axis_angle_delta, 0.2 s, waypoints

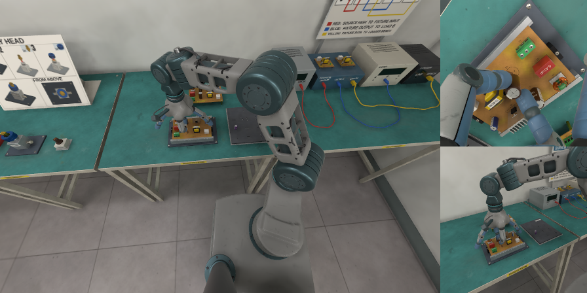R 426 346 81, 1 1 -100, 99 16 1, 14, tips 0 -16 157, 108 0 150, 0 17 157, -108 0 150. Camera 7 168 641, 50 4 -86, 7 -100 0

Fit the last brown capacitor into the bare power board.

position: 0.0 -0.1 -1.0; rotation: 0.28 0.03 -0.96 0.1; gripper: 0.0; thumb: 0.0 0.4 -0.2; index: 0.0 0.0 0.0; middle: 0.0 -0.7 -0.3; ring: -0.1 0.0 0.0
